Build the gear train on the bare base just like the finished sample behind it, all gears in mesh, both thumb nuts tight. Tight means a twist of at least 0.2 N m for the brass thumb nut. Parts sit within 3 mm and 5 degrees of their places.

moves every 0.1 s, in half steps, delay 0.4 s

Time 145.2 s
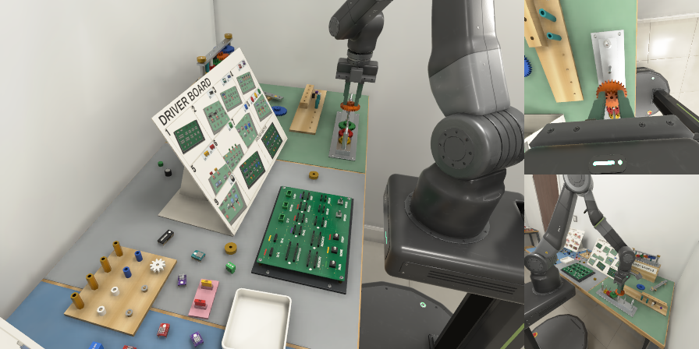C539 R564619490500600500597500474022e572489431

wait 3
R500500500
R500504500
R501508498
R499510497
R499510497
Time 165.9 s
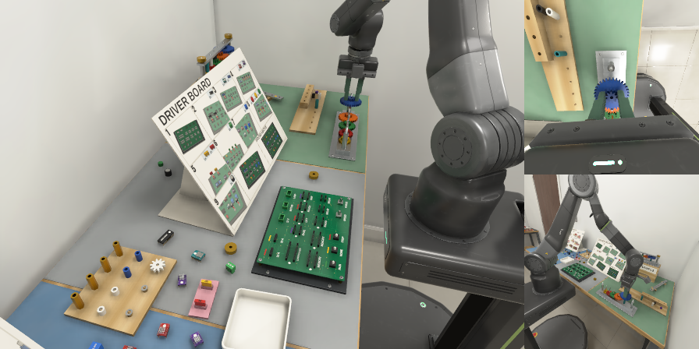C539 R567620499500600500598500481022e572493437

R499510497
R501510498
R501510498
R501510498
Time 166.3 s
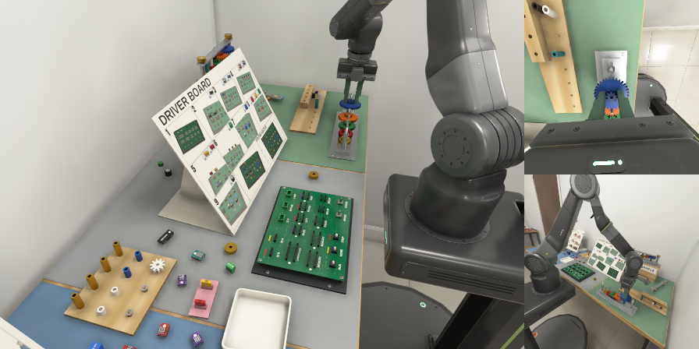C539 R567622500500600500598500481022e572494438

R499510497
R501510498
R501506498
hold
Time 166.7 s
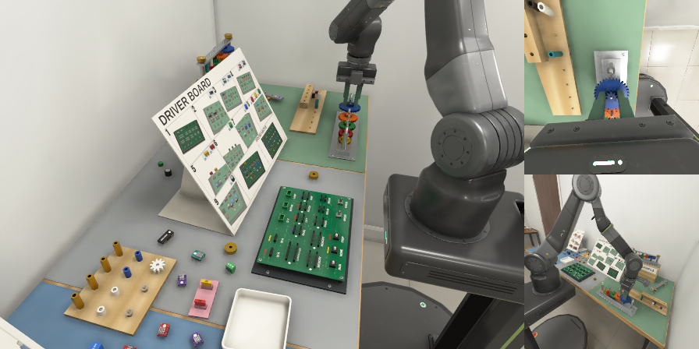C539 R567625500500600500598500481022e571495440

hold
R499502497500500500510
hold
hold
